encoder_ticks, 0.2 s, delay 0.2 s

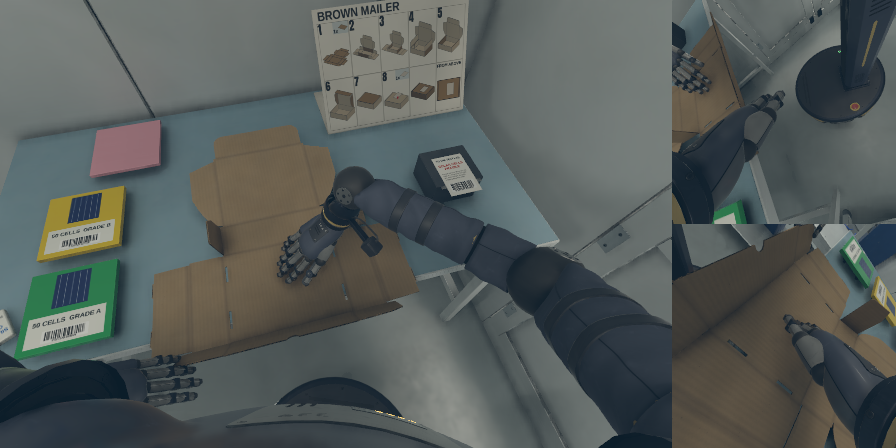R joints 47 8 -74 76 67 -73 -60, 428 62 814, 13 -19 -97, -48 85 -23, 28, tips 56 104 74, 27 141 100, 4 153 102, -18 145 97, -40 122 85. L joints -59 14 35 132 57 -80 -84, 105 358 829, -11 27 -96, -39 88 29, 30, tips 56 -104 74, 26 -143 97, 5 -153 102, -18 -145 98, -40 -123 85. Torso joints 778. Base. Head 7 58. Camera 116 7 1475, 52 6 -85, 12 -99 0
2584,2137,1204,2912,2810,1214,1363,28,56,104,74,27,141,100,4,153,102,-18,145,97,-40,122,85,1382,2210,2446,3554,2696,1138,1098,30,56,-104,74,26,-143,97,5,-153,102,-18,-145,98,-40,-123,85,778,0,0,2048,2125,2712

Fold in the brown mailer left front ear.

2590,2121,1178,2891,2776,1199,1384,13,56,103,74,26,144,96,6,133,120,-18,145,97,-40,122,85,1485,2244,2443,3565,2682,1037,1166,30,56,-103,75,27,-144,96,5,-153,102,-18,-145,97,-40,-123,86,778,0,0,2048,2125,2712
